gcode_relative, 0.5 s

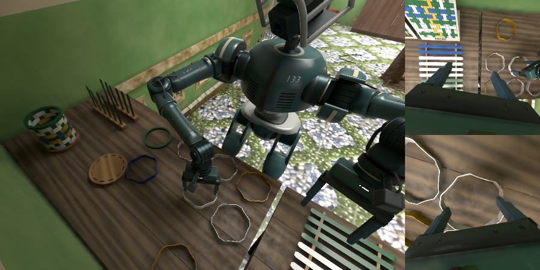R 472 -65 49, 9 4 -100, 46 -89 0, 104. L 487 268 319, 38 -10 -92, -25 -97 0, 90. Base. Camera 761 125 732, -57 -37 -74, -56 83 2

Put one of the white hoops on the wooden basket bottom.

T1 G91 G1 X2.4 Y-6.4 Z10.9 A0.0 B0.1 C-0.5 S106.9
